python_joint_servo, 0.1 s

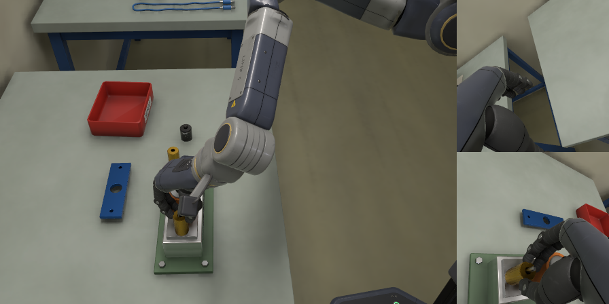R joints 19 97 -116 89 62 -78 118, 543 -131 118, 0 0 -100, 77 -64 0, 15, tips 14 29 124, 23 61 125, 6 58 124, -10 43 56, -22 42 51. L joints 69 61 -48 123 59 -107 26, 412 303 276, 0 0 -100, -100 0 0, 96, tips 15 12 123, 21 -106 124, 4 -106 125, -13 -107 122, -28 -104 102. Torso joints 611. Base. Camera 540 359 760, -12 -69 -71, -98 18 -1
right.servo_j([0.337, 1.700, -2.027, 1.558, 1.085, -1.368, 2.064])
right.gripper.move(0.015)
right.move_thumb(0.014, 0.029, 0.124)
right.move_index(0.023, 0.061, 0.125)
right.move_middle(0.006, 0.058, 0.124)
right.move_ring(-0.010, 0.043, 0.056)
right.move_little(-0.022, 0.042, 0.051)
left.servo_j([1.207, 1.070, -0.838, 2.143, 1.031, -1.867, 0.448])
left.gripper.move(0.096)
left.move_thumb(0.015, 0.012, 0.123)
left.move_index(0.021, -0.106, 0.124)
left.move_middle(0.004, -0.106, 0.125)
left.move_ring(-0.013, -0.107, 0.122)
left.move_little(-0.028, -0.104, 0.102)
torso.move(0.611)
base.move(0.000, 0.000, 0.000)

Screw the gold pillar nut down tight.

right.servo_j([0.194, 1.625, -1.973, 1.309, 1.247, -1.633, 2.336])
right.gripper.move(0.001)
right.move_thumb(0.020, 0.055, 0.114)
right.move_index(0.021, 0.048, 0.120)
right.move_middle(0.006, 0.050, 0.120)
right.move_ring(-0.010, 0.043, 0.055)
left.servo_j([1.207, 1.065, -0.843, 2.141, 1.025, -1.863, 0.445])
torso.move(0.613)
